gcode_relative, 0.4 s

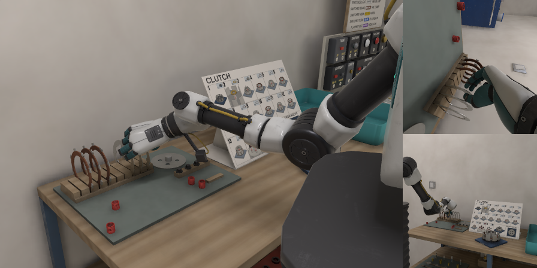R 665 -325 98, 77 -28 -57, 34 94 0, 11, tips 15 34 124, 24 60 125, 6 60 125, -10 40 66, -21 39 60. Base. Camera 84 389 512, 42 -83 -37, -89 -46 -1

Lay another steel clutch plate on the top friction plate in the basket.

G91 G1 X2.2 Y-0.2 Z-1.5 A0.0 B0.0 C0.0 S10.6
